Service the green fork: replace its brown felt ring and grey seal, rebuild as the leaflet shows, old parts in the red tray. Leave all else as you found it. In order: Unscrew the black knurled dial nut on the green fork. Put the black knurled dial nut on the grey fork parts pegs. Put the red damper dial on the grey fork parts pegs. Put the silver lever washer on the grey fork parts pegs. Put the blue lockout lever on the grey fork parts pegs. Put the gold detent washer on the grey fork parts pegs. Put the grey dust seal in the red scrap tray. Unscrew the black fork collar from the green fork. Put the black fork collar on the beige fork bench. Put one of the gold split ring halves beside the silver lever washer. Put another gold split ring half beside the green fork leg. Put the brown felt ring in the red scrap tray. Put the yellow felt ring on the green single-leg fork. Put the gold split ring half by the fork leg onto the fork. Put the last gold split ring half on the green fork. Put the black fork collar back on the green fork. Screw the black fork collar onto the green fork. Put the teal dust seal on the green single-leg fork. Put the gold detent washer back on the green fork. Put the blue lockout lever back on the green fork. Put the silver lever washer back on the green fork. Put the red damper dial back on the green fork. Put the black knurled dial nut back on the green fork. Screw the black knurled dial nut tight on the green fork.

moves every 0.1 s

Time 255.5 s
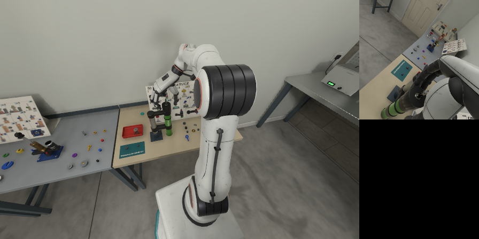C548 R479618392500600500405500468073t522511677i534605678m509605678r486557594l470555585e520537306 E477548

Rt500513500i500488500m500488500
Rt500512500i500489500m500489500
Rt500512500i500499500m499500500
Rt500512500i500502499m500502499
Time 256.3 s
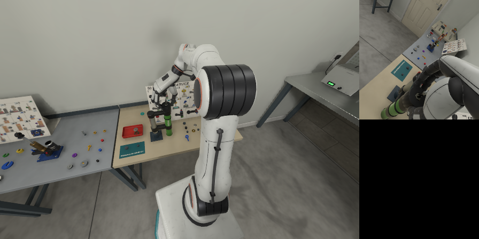C548 R479619391500600500405500468045t521531676i534597678m508597677r486557592l470556583e520537306 E477548

Rt504541487i497477494m499479492r500500496
Rt504542487i497477494m500479493r500500496l501501496
Rr500500496
Ri497477493m500479492r500501496l500501497
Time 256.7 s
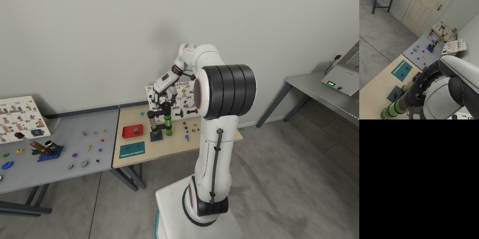C548 R479618391500600500405500468044t522531677i534596678m509596678r486557587l470557578e520537306 E477548

Rr500501496l500501497
hold
R501499499500503499500r500501496l500501497
R501499499500509499500
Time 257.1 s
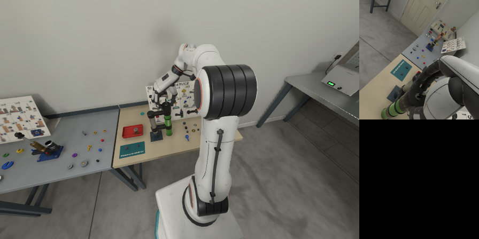C548 R479618391500600500404500471044t521531677i534596678m509596678r486559582l469559574e520537306 E477548

R501499499500514500500r499501497l500501497
R501499500501517500500
R501499500501517500500t508542486r499502498
R501499500501517500500
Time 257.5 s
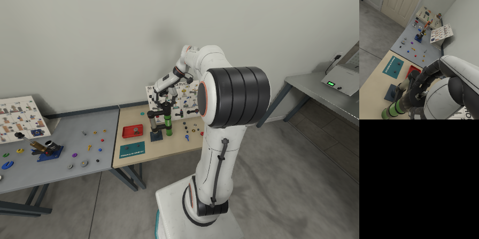C548 R479618391500600499400500495044t518531676i534595678m510597678r485560579l469559572e521535299 E477548

R501499501501517500500
R501499500501517500500
R501499500501514500500t510543487r500501500
R501499501501508500500
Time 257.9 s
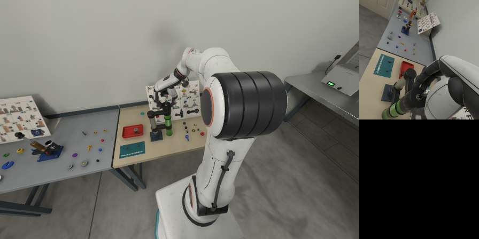C548 R479619391500600499401500515043t514531676i535594678m510597678r486561579l469559572e522533292 E477548

Rt516543487i496480494m498477491
Rt517542487
Rt518541487i496481494m497478491
R501500500500500500500
hold
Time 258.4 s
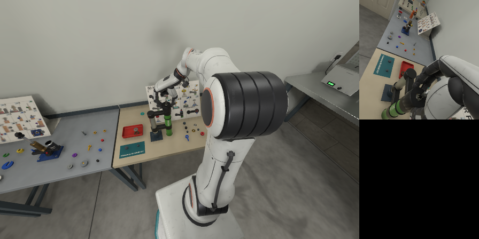C548 R478619391500600499401500513043t515531676i535594678m508597678r486561579l469559572e522533292 E477548

Rt519541487m499479492
hold
R501499499500500500500
Rt520541487i496480494
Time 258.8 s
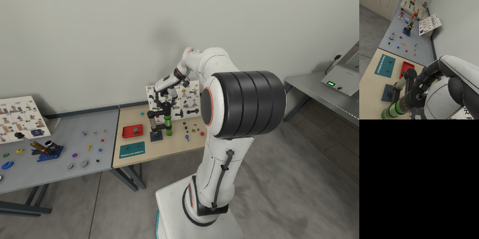C548 R479619391500600499401500510043t516531676i535595678m508597678r486561579l469559572e522533292 E477548

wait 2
Rt515532492i496485496m500484494
Rt505511499i499495499m500494499
Rt500499500i500501500m500501500
Rt500499500i500501500
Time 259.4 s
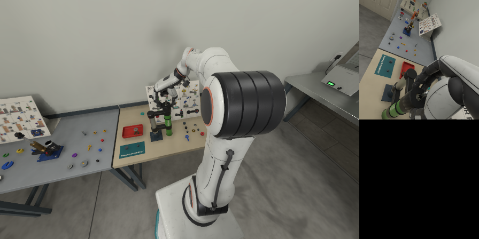C548 R479618391500600499401500511047t515529676i535596678m508599678r486561579l469559572e522533292 E477548

Rt501499500i500502500m500501500
R500500500t501499500i500502500m500502500
Rt502496500i500506500m500505500r500499502l500499502
Rt504492500i499512500m500511500
